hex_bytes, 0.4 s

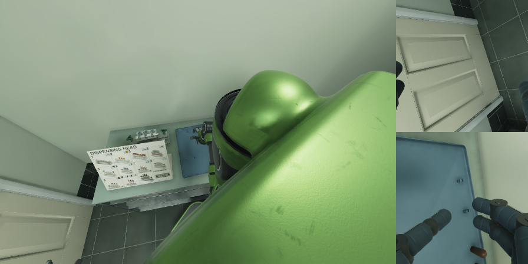R -13 766 515, -38 67 64, -6 -70 71, 23, tips 0 -21 146, 12 20 147, -12 20 147. L -571 809 -162, -65 71 28, 65 71 -27, 126, tips 0 75 145, 12 -74 147, -12 -74 147. Base. Head -52 55. Camera 919, 0 82 57, 100 0 0

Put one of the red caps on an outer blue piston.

7427427B685066AB07D04800800800800800800800800800800800800800800800000800800800800800800800800800800800800800800
